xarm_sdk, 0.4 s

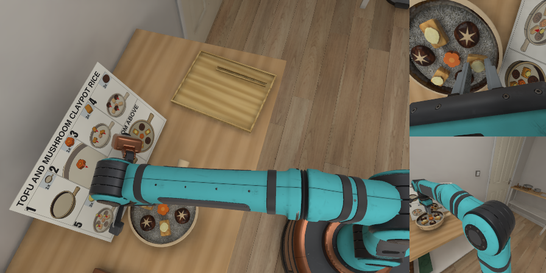R 796 95 93, 0 0 -100, 97 26 0, 25. Camera 528 192 898, 17 -37 -91, -97 -25 -8
arm.set_servo_cartesian([795.8, 95.4, 92.9, 180.0, 0.1, 104.8])
arm.set_gripper_position(196)

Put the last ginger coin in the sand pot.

arm.set_servo_cartesian([795.3, 94.5, 87.3, 180.0, 0.1, 104.8])
arm.set_gripper_position(177)
